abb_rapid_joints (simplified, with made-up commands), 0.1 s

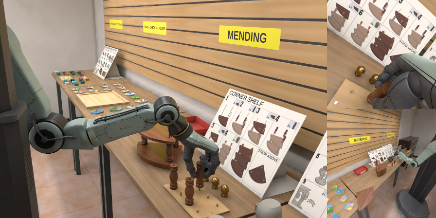R joints 98 17 90 10 -71 -16, 48 -608 76, 0 0 -100, 13 -99 0, 20, tips 19 36 148, 31 74 149, 8 75 150, -13 49 74. Torso joints 668. Base. Camera -853 -311 576, 94 -18 -29, -19 -98 0
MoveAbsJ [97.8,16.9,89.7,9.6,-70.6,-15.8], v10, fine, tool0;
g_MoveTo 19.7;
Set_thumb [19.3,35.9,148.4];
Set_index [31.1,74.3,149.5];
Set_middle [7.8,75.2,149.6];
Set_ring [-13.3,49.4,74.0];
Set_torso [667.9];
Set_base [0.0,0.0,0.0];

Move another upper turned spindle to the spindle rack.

MoveAbsJ [97.6,16.9,89.5,9.6,-70.3,-15.8], v10, fine, tool0;
g_MoveTo 4.4;
Set_thumb [19.3,41.2,147.4];
Set_index [30.9,73.1,149.1];
Set_middle [7.7,73.0,148.8];
Set_ring [-13.4,49.8,71.9];
